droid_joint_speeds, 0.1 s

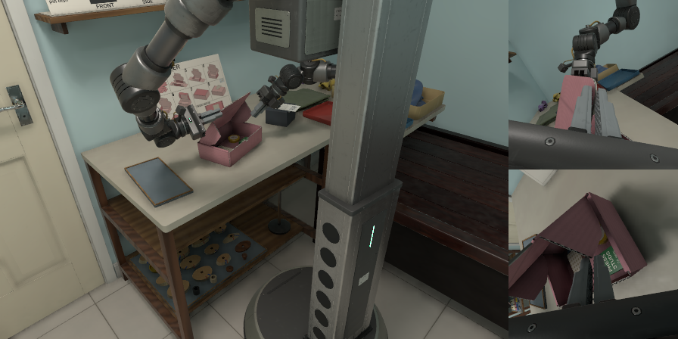R joints 11 22 -31 95 -39 -37 84, 496 -103 139, 46 51 -73, 6 -83 -55, 4. L joints 41 30 -92 57 -1 76 -1, 439 102 213, -17 -98 15, -77 3 -64, 6. Torso joints 945. Base. Camera -575 685 676, 69 -50 -52, -60 -80 -3

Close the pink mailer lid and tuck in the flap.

[0.90, -0.36, 0.05, -1.54, -1.15, 0.87, 0.45, 1.00, 0.01, 0.00, 0.00, 0.02, 0.00, -0.03, 0.00, 1.00, 0.000, 0.000, 0.000, 0.00]
